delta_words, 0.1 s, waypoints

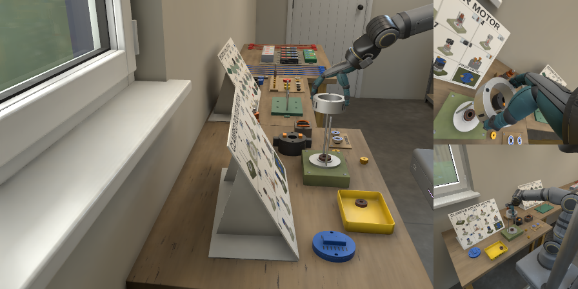R 312 343 1080, 0 100 0, -83 0 55, 81, tips 16 -6 104, 18 90 102, 2 89 105. Base. Camera 575, 0 40 91, 100 1 0

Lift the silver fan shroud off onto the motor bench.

R left 5 up 4 away 12 tipaway 0 close 13t499525501i499483503m501484501 B500500500
